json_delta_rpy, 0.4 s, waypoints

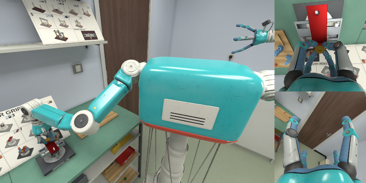R 363 -235 620, 31 94 -14, 94 -33 -8, 126, tips 0 -73 123, 72 0 123, 0 72 123, -72 0 123. L -244 688 117, 0 0 -100, -93 -36 0, 22, tips 0 16 122, 18 0 122, 0 -19 123, -17 0 123. Base. Camera -559 65 668, 85 28 -45, 31 -95 1

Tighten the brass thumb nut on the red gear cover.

{"right": {"position": {"x": 0.6, "y": -0.3, "z": -0.1}}, "left": {"position": {"x": 0.3, "y": -0.9, "z": 1.0}, "rotation": {"roll": 0.4, "pitch": 0.2, "yaw": -51.2}, "grip": 0.06, "thumb": {"thumb_x": 0.0, "thumb_y": -13.9, "thumb_z": -7.8}, "index": {"index_x": -22.2, "index_y": 0.0, "index_z": -13.0}, "middle": {"middle_x": 0.0, "middle_y": 23.1, "middle_z": -13.0}, "ring": {"ring_x": 21.7, "ring_y": 0.0, "ring_z": -12.8}}, "base": {"forward": 0.1, "left": 0.0, "turn_left": 0.0}}
